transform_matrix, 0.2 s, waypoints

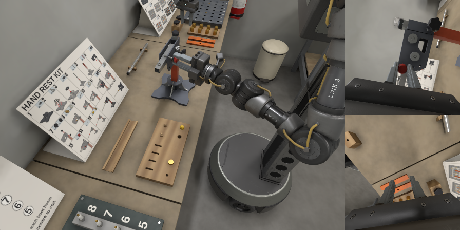R 601 -286 164, 0 0 -100, 98 -19 0, 40. L 497 206 279, 96 -27 2, 2 0 -100, 23. Base. Camera 295 856 771, 20 -61 -77, -95 -33 1
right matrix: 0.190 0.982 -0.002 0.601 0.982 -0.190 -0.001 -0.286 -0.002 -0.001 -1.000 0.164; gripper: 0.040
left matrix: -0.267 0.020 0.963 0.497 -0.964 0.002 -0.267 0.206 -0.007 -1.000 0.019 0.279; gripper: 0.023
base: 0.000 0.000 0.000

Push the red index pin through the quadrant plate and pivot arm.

right matrix: 0.190 0.982 -0.002 0.602 0.982 -0.190 -0.001 -0.286 -0.002 -0.002 -1.000 0.164
left matrix: -0.280 0.020 0.960 0.500 -0.960 0.001 -0.280 0.207 -0.007 -1.000 0.019 0.278; gripper: 0.017
